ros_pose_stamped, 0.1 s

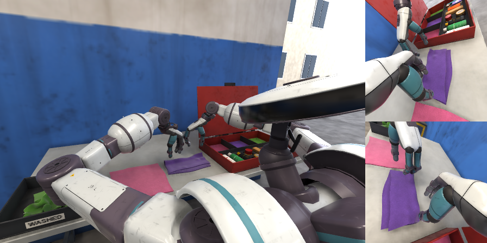R 839 -157 921, -13 -1 -99, 54 84 -8, 56, tips 21 20 153, 30 96 155, 6 96 155. L 765 13 923, -5 5 -100, -55 83 7, 56, tips 22 -20 153, 30 -96 155, 5 -96 155. Base. Camera -59 343 1361, 87 -40 -28, -41 -91 2
right_pose: {position: {x: 0.8394, y: -0.1566, z: 0.9210}, orientation: {x: -0.284, y: -0.957, z: 0.025, w: 0.058}}
right_gripper: {position: 0.0563}
right_thumb: {thumb_x: 0.0215, thumb_y: 0.0196, thumb_z: 0.1533}
right_index: {index_x: 0.0296, index_y: 0.0961, index_z: 0.1546}
right_middle: {middle_x: 0.0059, middle_y: 0.0964, middle_z: 0.1548}
left_pose: {position: {x: 0.7647, y: 0.0127, z: 0.9234}, orientation: {x: 0.288, y: -0.957, z: -0.029, w: 0.016}}
left_gripper: {position: 0.0562}
left_thumb: {thumb_x: 0.0215, thumb_y: -0.0197, thumb_z: 0.1532}
left_index: {index_x: 0.0297, index_y: -0.0962, index_z: 0.1545}
left_middle: {middle_x: 0.0055, middle_y: -0.0964, middle_z: 0.1546}
base: {forward: 0.0000, left: 0.0000, turn_left: 0.000}

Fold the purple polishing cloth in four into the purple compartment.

right_pose: {position: {x: 0.8395, y: -0.1441, z: 0.9204}, orientation: {x: -0.210, y: -0.976, z: 0.017, w: 0.047}}
right_thumb: {thumb_x: 0.0212, thumb_y: 0.0192, thumb_z: 0.1535}
right_index: {index_x: 0.0296, index_y: 0.0959, index_z: 0.1545}
right_middle: {middle_x: 0.0059, middle_y: 0.0971, middle_z: 0.1544}
left_pose: {position: {x: 0.7561, y: -0.0013, z: 0.9222}, orientation: {x: 0.212, y: -0.977, z: -0.020, w: 0.008}}
left_gripper: {position: 0.0563}
left_thumb: {thumb_x: 0.0215, thumb_y: -0.0198, thumb_z: 0.1532}
left_index: {index_x: 0.0297, index_y: -0.0970, index_z: 0.1550}
left_middle: {middle_x: 0.0055, middle_y: -0.0966, middle_z: 0.1546}
base: {forward: -0.0001, left: 0.0001, turn_left: 0.000}
